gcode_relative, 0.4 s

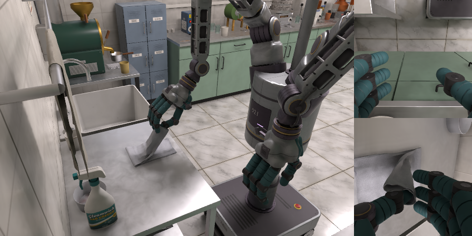R 676 -136 1014, 64 1 -77, 77 1 64, 0, tips 0 -15 230, 37 12 233, 0 14 234, -37 13 234. L 447 403 1007, 0 0 -100, -100 0 0, 95, tips 0 63 232, 37 -61 234, 0 -60 235, -37 -60 235. Camera 1034 856 1695, -36 -78 -52, -91 42 0

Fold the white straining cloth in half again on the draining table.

T1 G91 G1 X63.4 Y-1.0 Z35.2 A-0.1 B7.1 C-0.2 S0.0
T2 G91 G1 X2.0 Y-13.6 Z0.2 A0.0 B0.0 C0.0 S78.1
T2 M100 (thumb) 0.0 -10.6 0.0
T2 M100 (index) 0.0 10.5 0.6
T2 M100 (middle) 0.0 11.0 0.0
T2 M100 (ring) 0.0 10.5 0.0
